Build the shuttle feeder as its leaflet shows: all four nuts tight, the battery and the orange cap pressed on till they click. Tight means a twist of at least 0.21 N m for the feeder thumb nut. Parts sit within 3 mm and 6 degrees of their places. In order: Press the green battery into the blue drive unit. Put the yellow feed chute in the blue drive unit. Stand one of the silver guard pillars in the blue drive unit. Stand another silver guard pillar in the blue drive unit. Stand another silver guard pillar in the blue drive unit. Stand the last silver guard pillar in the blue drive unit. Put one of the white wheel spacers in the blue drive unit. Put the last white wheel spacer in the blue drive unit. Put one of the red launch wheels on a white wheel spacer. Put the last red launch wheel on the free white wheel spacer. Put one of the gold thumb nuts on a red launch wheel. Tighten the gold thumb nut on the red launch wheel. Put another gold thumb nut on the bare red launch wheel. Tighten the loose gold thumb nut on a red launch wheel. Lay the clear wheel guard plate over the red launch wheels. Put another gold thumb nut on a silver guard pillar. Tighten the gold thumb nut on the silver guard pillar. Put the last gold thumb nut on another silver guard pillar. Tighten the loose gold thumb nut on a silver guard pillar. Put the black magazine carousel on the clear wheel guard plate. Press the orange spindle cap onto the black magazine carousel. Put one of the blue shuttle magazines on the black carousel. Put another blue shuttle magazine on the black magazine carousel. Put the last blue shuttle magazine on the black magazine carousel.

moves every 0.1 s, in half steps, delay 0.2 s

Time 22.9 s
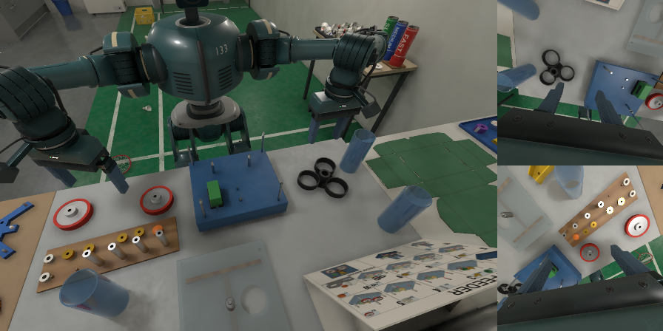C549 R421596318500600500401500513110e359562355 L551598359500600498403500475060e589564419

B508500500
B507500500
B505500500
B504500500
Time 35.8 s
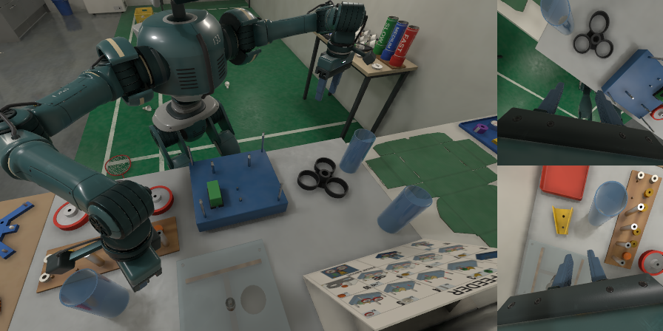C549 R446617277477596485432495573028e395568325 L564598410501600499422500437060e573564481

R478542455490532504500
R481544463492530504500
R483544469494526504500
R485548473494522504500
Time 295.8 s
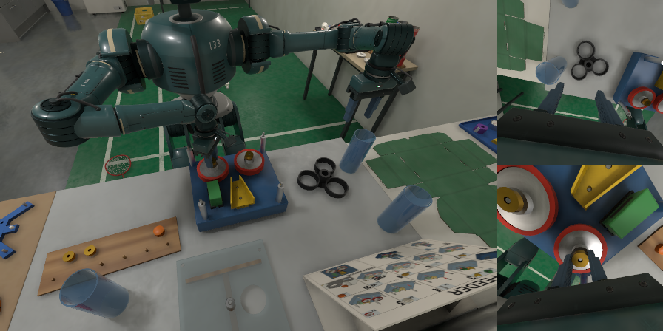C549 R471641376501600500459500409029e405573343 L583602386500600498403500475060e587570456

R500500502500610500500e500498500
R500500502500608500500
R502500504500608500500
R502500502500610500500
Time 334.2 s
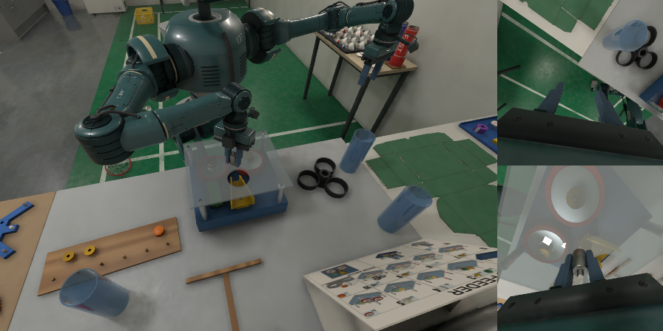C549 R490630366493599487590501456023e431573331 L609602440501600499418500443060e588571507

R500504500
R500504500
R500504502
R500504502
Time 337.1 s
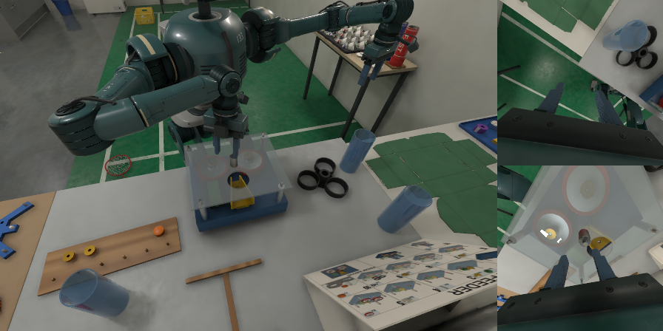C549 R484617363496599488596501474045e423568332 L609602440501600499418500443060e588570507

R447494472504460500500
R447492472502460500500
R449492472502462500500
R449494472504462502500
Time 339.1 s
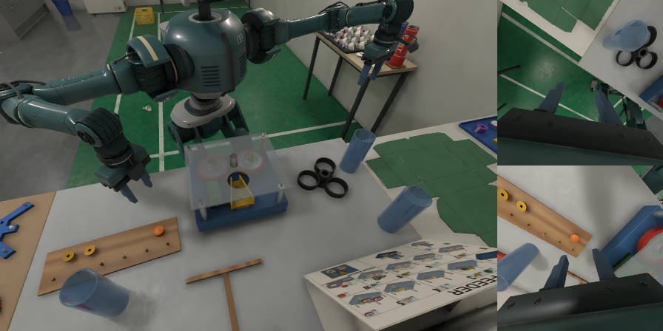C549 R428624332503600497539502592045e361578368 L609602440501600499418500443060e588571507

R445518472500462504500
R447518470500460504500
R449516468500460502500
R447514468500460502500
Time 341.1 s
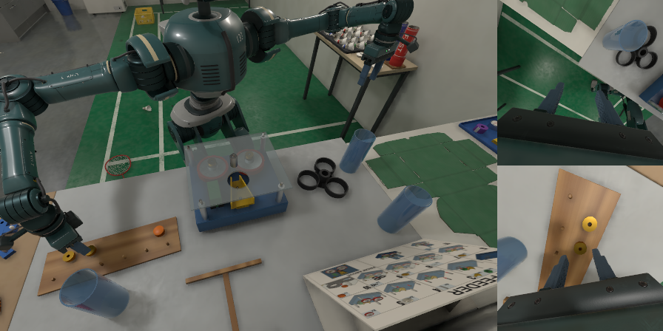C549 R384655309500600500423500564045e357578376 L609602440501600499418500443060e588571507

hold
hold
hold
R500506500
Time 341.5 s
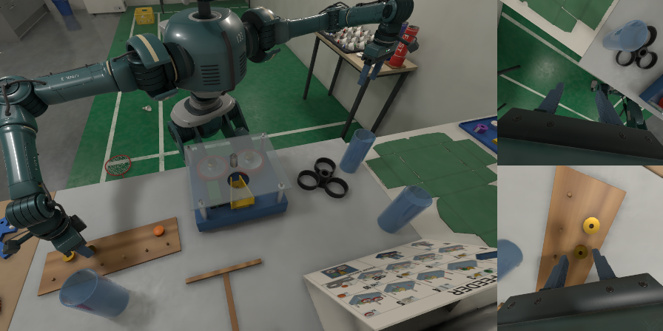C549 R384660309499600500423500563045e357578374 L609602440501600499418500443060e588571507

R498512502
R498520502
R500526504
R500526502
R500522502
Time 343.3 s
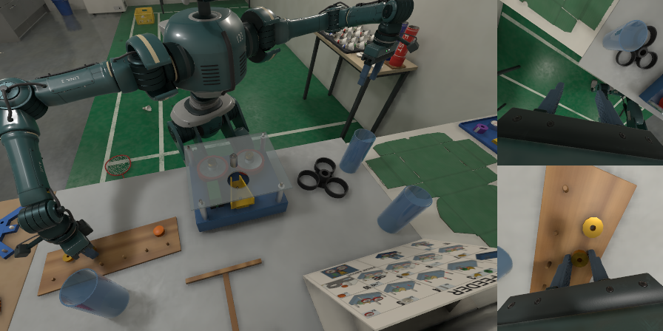C549 R384668310499600499423500563028e359578371 L609602440501600499418500443060e588571507

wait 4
R500492500
R500480498e494506512
R500464500 Le498494502
R502452504500498500500
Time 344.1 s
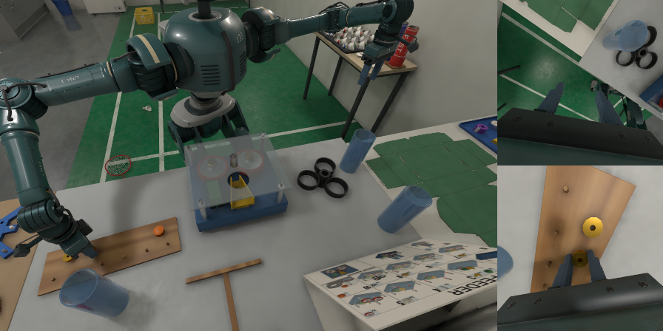C549 R384667310499600499423500563027e359578371 L609602440501600499418500443060e588571507

R506434508500488500500
R510418512500476500500
R515406513500472500500
R519400513500470500500e491502520
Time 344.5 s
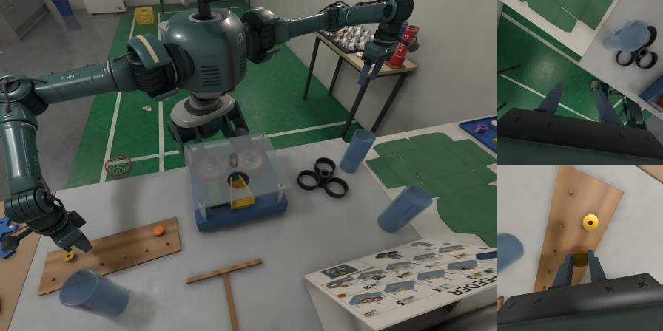C549 R385655311500600499419500559027e356579376 L609602440501600499418500443060e588570507

R519400513502470500500e495506514
R519404515502470500500e498504504
R533424521502468500500
R551448528500466500500
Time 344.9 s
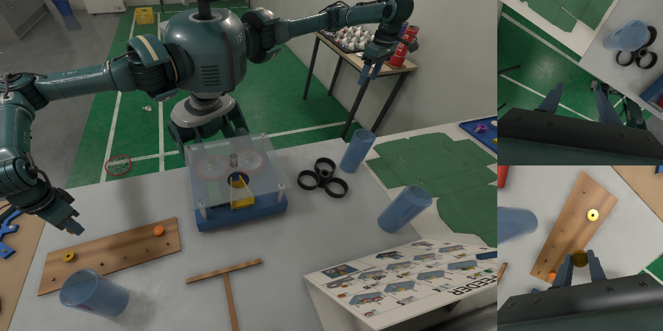C549 R389634314500600499408500540027e354579381 L609601440501600499418500443060e588570507

R571468537500464500500
R582480547502462500500
R584488551502462500500e507504482
R582490549500462498500
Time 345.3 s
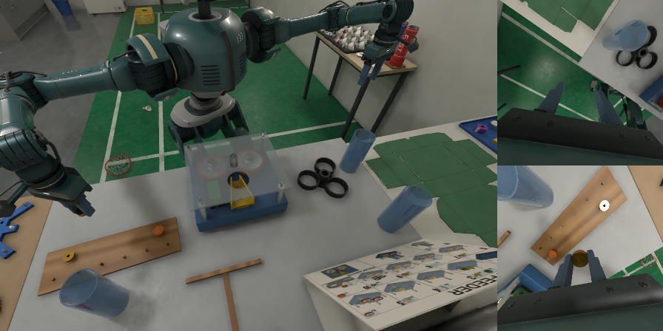C549 R400624320500600499401500516027e354578380 L609602440501600499418500443060e588570507

R580488551500462498500
R582488553502462500500
R582488553502462500500
R582486551502462500500
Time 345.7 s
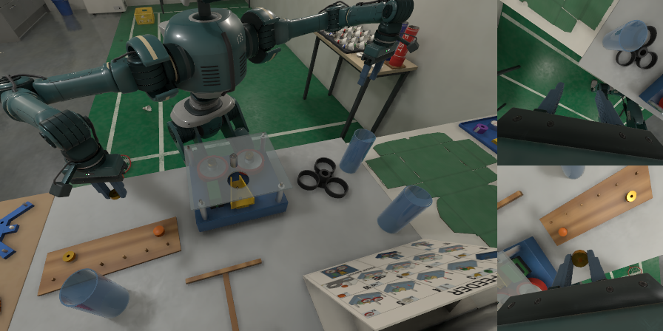C549 R416622330500600499400500491027e356578376 L609602440501600499418500443060e588571507

R582486551500464498500
R584488553500464498500
R582488553500462500500
R580488553502462500500
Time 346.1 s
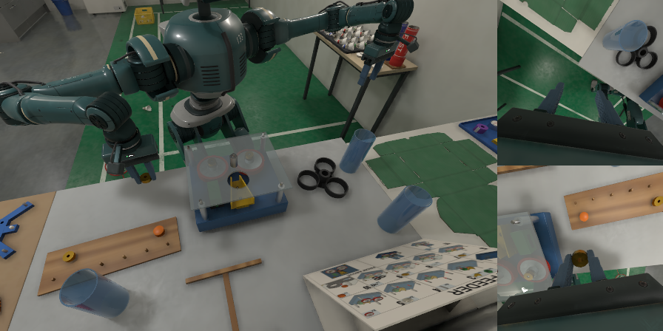C549 R435619342501600499408500461027e362577365 L609602440501600499418500443060e588571507

R580488553502462500500e571486429
R578490553502462500500e579482433
R574492551500462498500
R572494553500462498500
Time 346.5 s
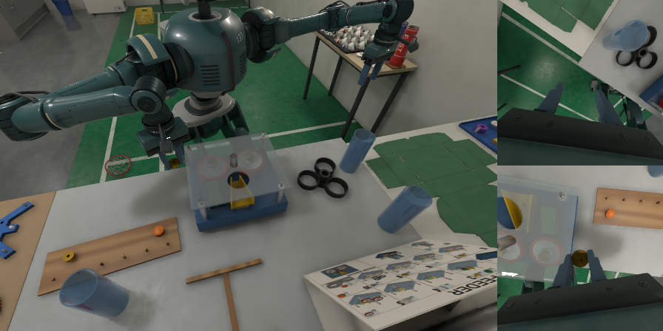C549 R452616354500600500422500438027e376576350 L609601440501600499418500443060e588570507

R570496553500464500500
R570498553500462500500
R570500553502462500500
R570502555502462498500
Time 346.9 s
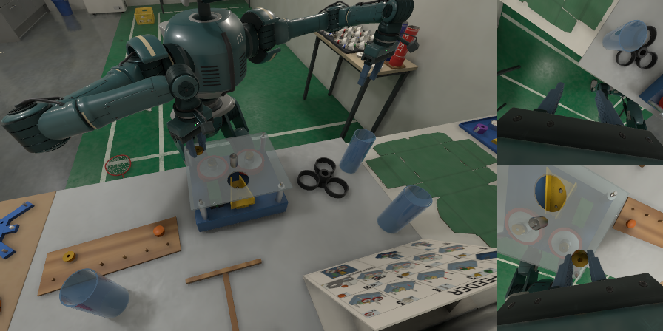C549 R467615365500600499442499419027e395572338 L609601440501600499418500443060e588571507

R570502553500462498500
R568502551500462500500e608488490
R570502551500462500500e608488498
R570504553500464498500e606492506
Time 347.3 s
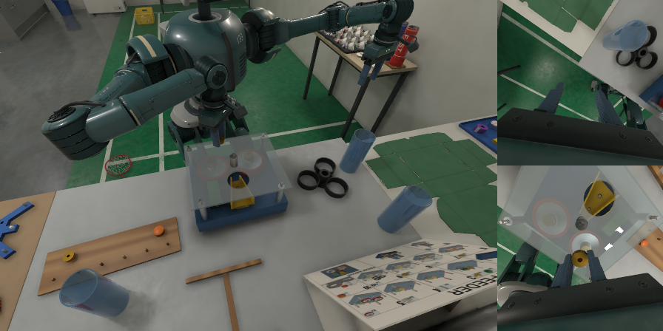C549 R480616375501600500463500407027e419571332 L609602440501600499418500443060e588571507

R570504555502464498500
R570504555502462500500
R568504551500462500500
R566506549500462498500
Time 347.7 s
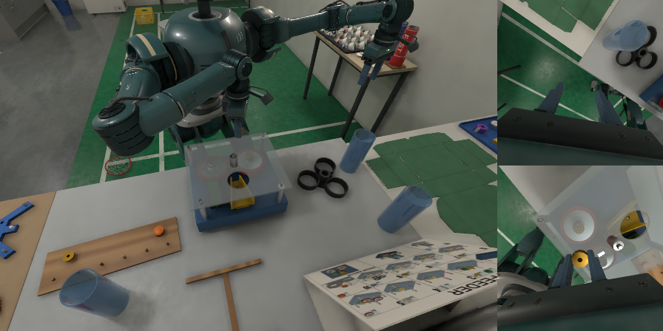C549 R496616388500600500493500400027e442569333 L609601440501600499418500443060e588570507

R558510544500462498500
R550514538500462500500
R539520531500462500500
R531524525500466498500
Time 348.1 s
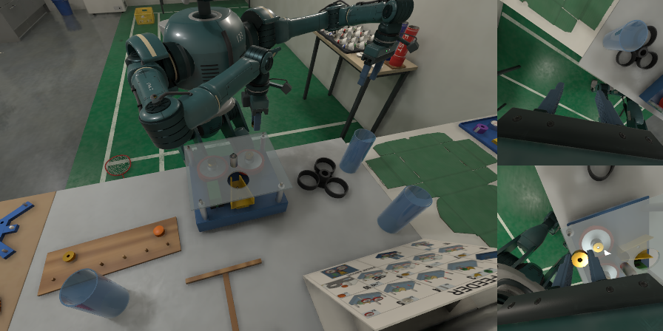C549 R509618398500600500521500402027e460570339 L609602440501600499418500443060e588570507

R519528515500478498500
R510530508
R504524504500498500500
R502516504
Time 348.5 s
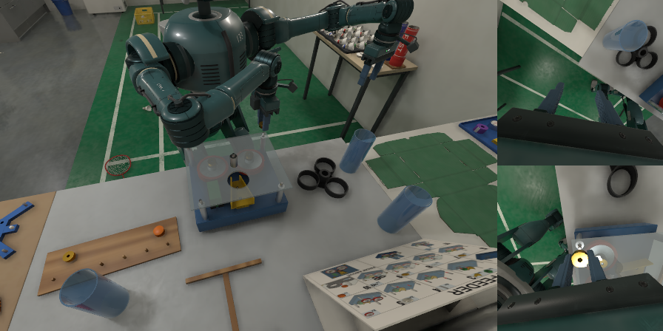C549 R515624402500600500540500409027e468573343 L609602440501600499418500443060e588570507

hold
hold
hold
hold
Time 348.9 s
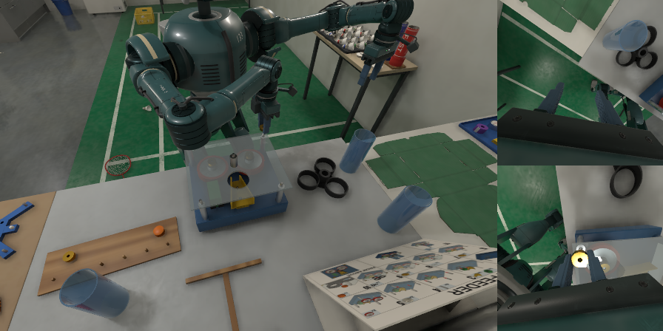C549 R515627403500600500541500409027e469575343 L609602440501600499418500443060e588570507

hold
hold
R500500498
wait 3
R498500500500492500500
R498504500500484500500
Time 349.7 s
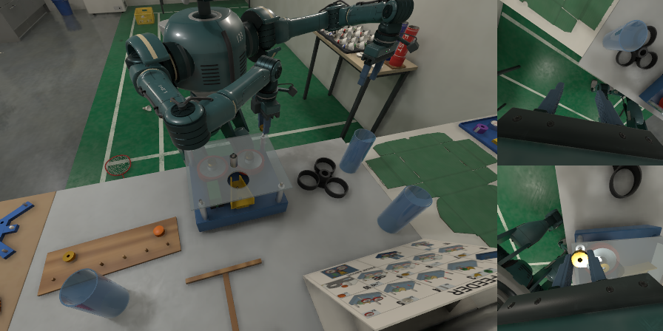C549 R515626403500600500541500409027e469575343 L609602440501600499418500443060e588570507

R500506498500476500500
R500508498500472500500
R500510500500476500500
R500510500500482500500
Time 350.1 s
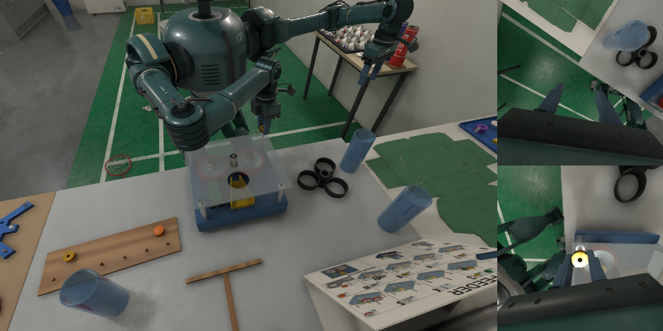C549 R515627403500600500550500413027e469576343 L609602440501600499418500443060e588570507

R500508500500490500500
R500508500
hold
R498504500
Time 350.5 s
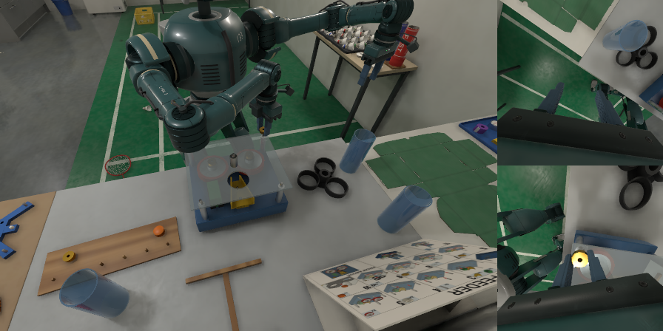C549 R515629402501600500561500421027e469577343 L609602440501600499418500443060e588570507

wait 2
R500502500
R500504500
R498506500
R498506498
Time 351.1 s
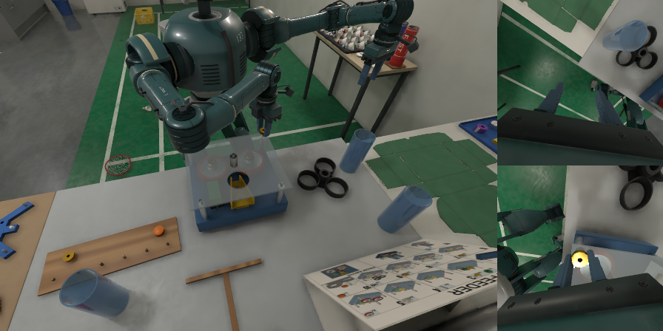C549 R515630402501600500561500421027e469577343 L609602440501600499418500443060e588570507

hold
R498504498
hold
R498504498
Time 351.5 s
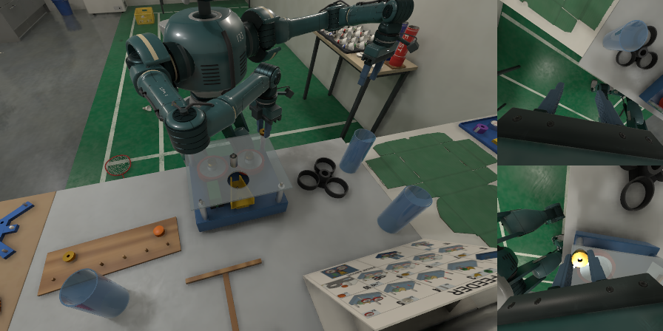C549 R515631403501600501561500421027e469578343 L609602440501600499418500443060e588570507

hold
hold
R498506498
R498508498
R496512498
R496514498
R496516498
hold
R496518498
R498518498
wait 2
R498516498500526502500
R498514498500556502500
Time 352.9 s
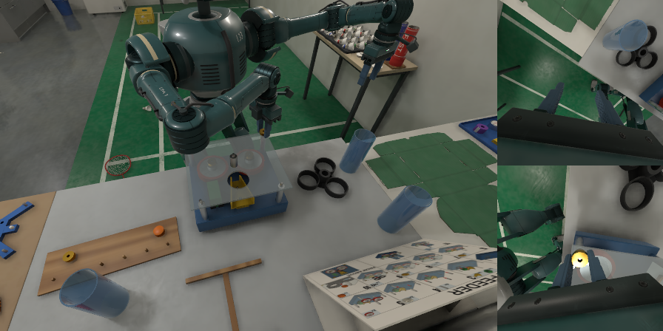C549 R515631402501600500561500421027e468578343 L609602440501600499418500443060e588570507

R498512500500582502500e500500498
R498510500500600502500
R498508500500610502500
R498506502500612500500
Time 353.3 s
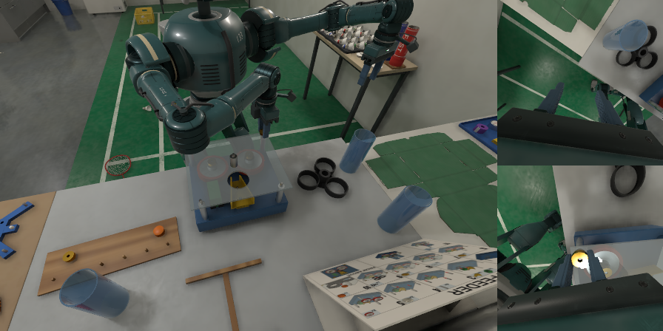C549 R515631403501600500531500405027e469578343 L609602440501600499418500443060e588570507

R498506502502610500500
R498506502502610500500
R500506502502610500500
R500508502502612500500
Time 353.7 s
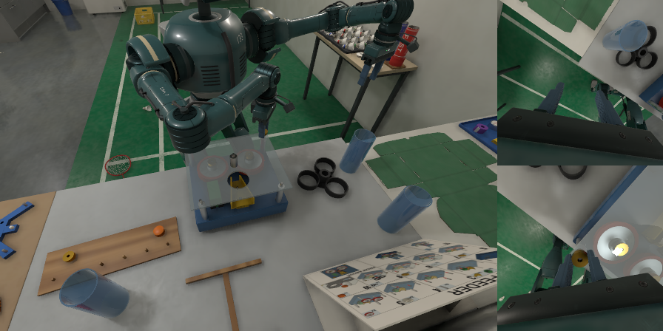C549 R515631403501600499464500407027e469577343 L609602440501600499418500443060e588571507

R500508502502612500500
R500508502502610500500
R500508502502610500500
R502508502502610500500
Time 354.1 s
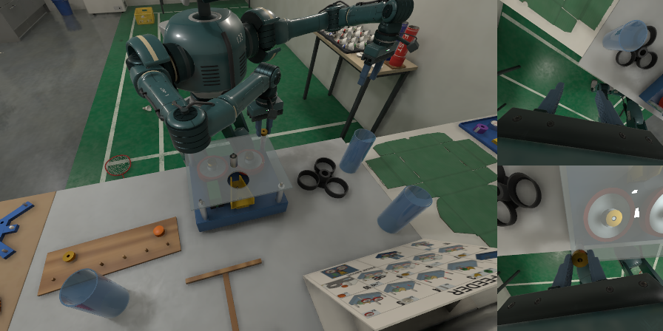C549 R516631402501600499408500460027e469578343 L609601440501600499418500443060e588570507

R500508500502610500500
R500508500500612500500
R500508500500612500500
R500508500500610500500
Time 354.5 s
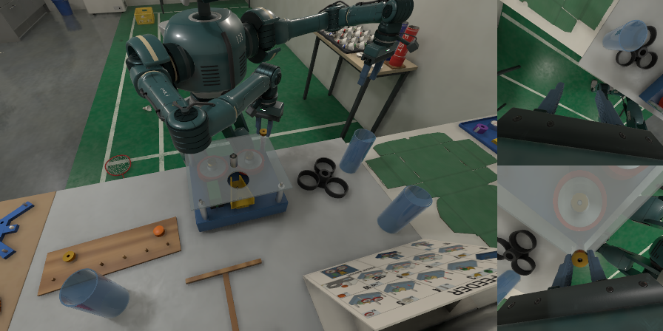C549 R516631402500600499407500537027e469578343 L609601440501600499418500443060e588570507

R500508500500610500500
R500508498500612500500
R500508498500612500500
R498508498500612500500
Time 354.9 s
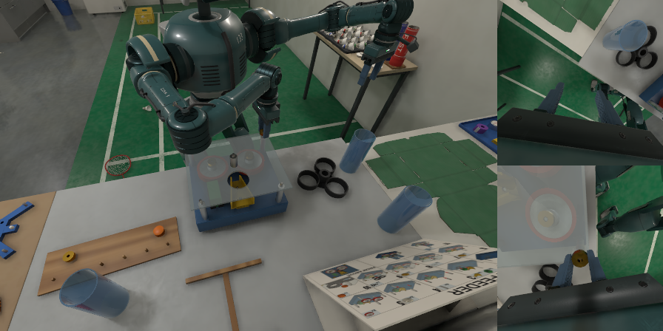C549 R515631402499600499470500595027e469579343 L609602440501600499418500443060e588570507

R498508498500612500500
R498506498500612500500e498496498
R498506498500610500500
R498506498500610500500
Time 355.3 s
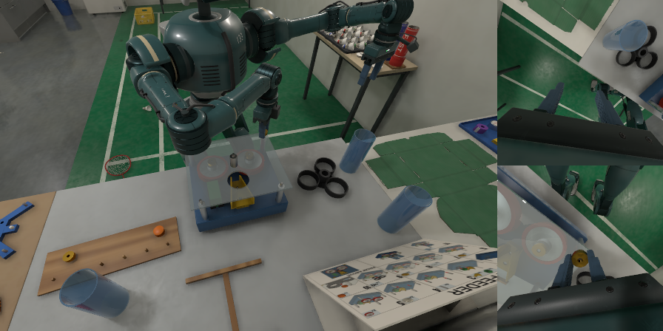C549 R515631402499600500538500592027e469579343 L609602440501600499418500443060e588570507

R498506498500610500500
R498506498500608500500
R498506498500594500500
R498506498500576500500
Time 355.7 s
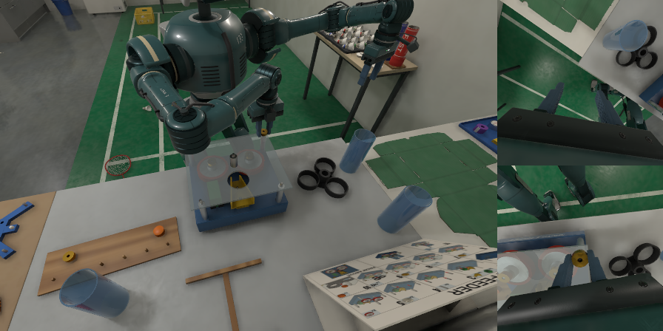C549 R515631402500600501596500529027e469578343 L609602440501600499418500443060e588571507

R496506498500552500500
R496506498500532500500
R496506498500516500500
hold
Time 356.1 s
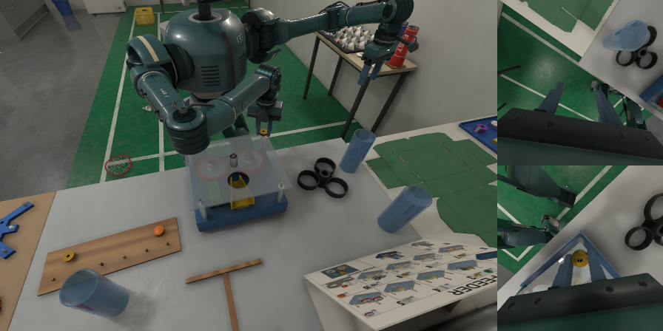C549 R515631402500600501597500474027e469578343 L609602440501600499418500443060e588571507

hold
R496506498500500502515
hold
hold
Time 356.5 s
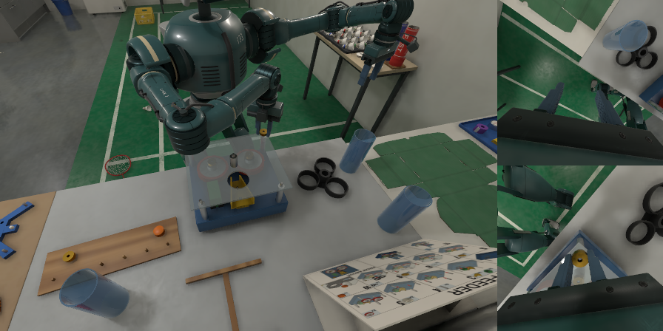C549 R515631402500600501595500468027e468578343 L609602440501600499418500443060e588571507

R502500500
R502500500500494498500
R502498500500458498500
R500498502500418500500
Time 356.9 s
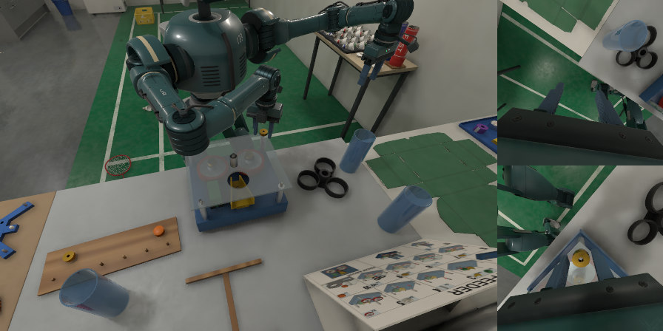C549 R515632402499600501595501468042e468579343 L609602440501600499418500443060e588571507

R500498502500396500500
R502498500500392500500
R502498500500392500500
R500500500500392500500
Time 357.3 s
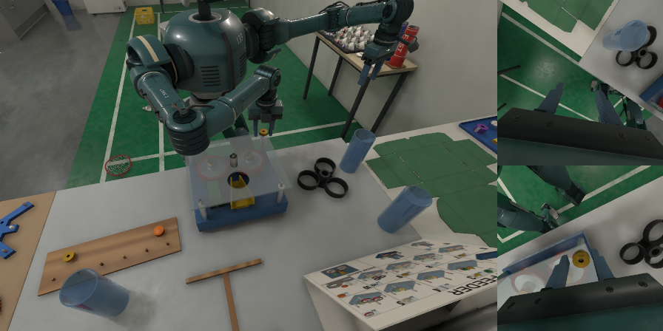C549 R515632402500600501599500516042e469579343 L609601440501600499418500443060e588571507

R500500500500392500500
R498500500500392500500
R500498500500394498500
R500498500500392498500
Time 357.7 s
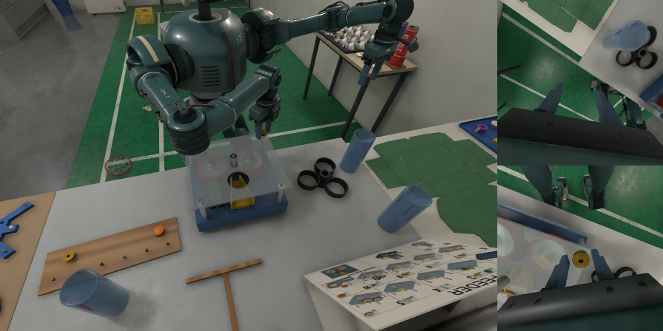C549 R515632402499600500558500581042e469579343 L609602440501600499418500443060e588571507

R500498500500392500500
R500500502500392500500
R500500502500394500500
R500500500500392500500
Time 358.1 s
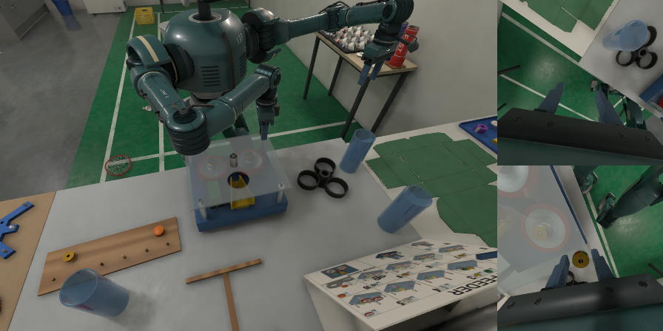C549 R515631402500600500494500600042e469579343 L609602440501600499418500443060e588571507

R500498500500392500500
R500498500500392500500
R500500500500392500500e500492500
R500500500500394500500
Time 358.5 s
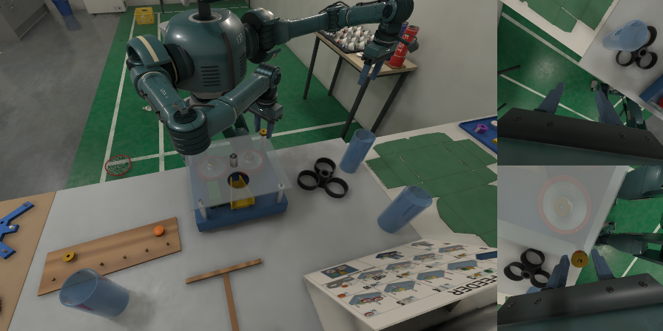C549 R515631402500600499420500559042e469579343 L609602440501600499418500443060e588571507

R500500500500392500500
R500500500500392500500
R500500498500392500500
R500500500500394500500
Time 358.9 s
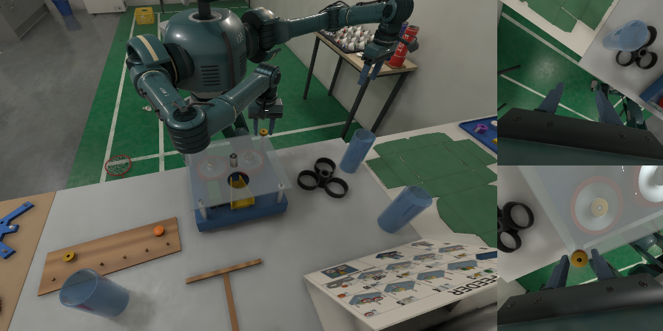C549 R515631402500600499401500486042e469578343 L609602440501600499418500443060e588570507

R500500500500394500500
R500498502500392500500
R500500500500392500500
R500500500500392500500
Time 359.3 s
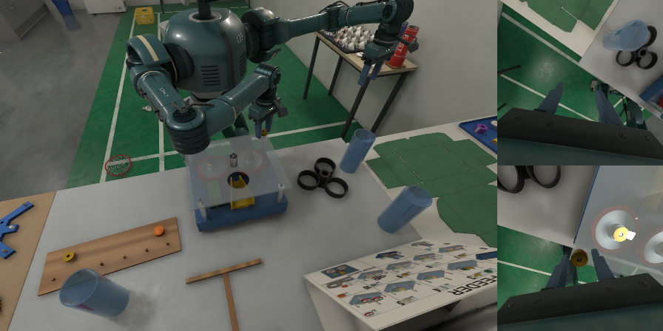C549 R515631402501600500439500420042e469578343 L609602440501600499418500443060e588570507

R500502498500392500500
R500500500500396500500
R500500500500414500500
R500500500500436500500
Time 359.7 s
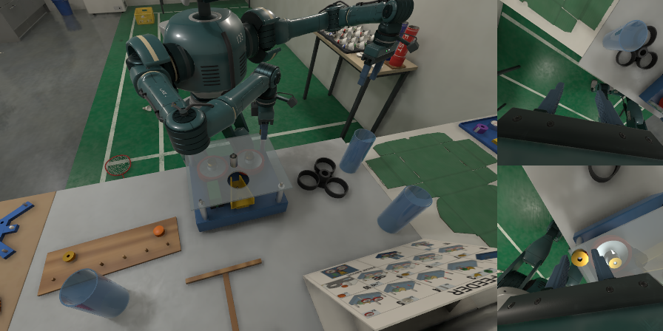C549 R515631402501600501513500401042e469578343 L609602440501600499418500443060e588570507

R500500500500460500500
R500500500500480500500
R500500502500492500500
hold
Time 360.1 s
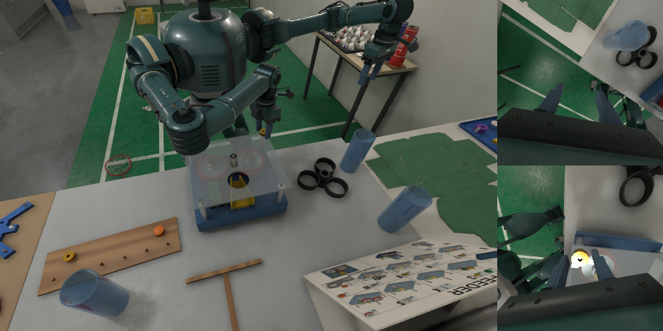C549 R515631402500600501559501419042e468579343 L609602440501600499418500443060e588570507

R500500500
hold
R500500500500500500493
hold
hold
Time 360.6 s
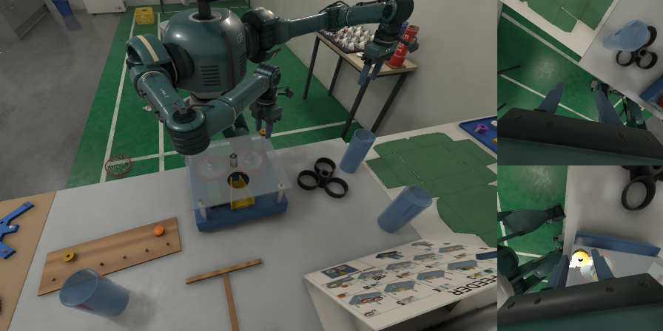C549 R515631403500600501561501421042e469579343 L609602440501600499418500443060e588570507

R500500500500500500493
hold
R500500500500500500493
hold
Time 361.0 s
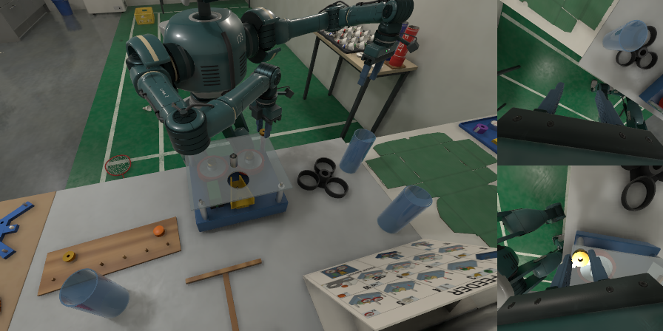C549 R515631403501600501561500421029e469579343 L609602440501600499418500443060e588570507

hold
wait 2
R498500500500526500500
R498500500500556500500
R498500500500582500500
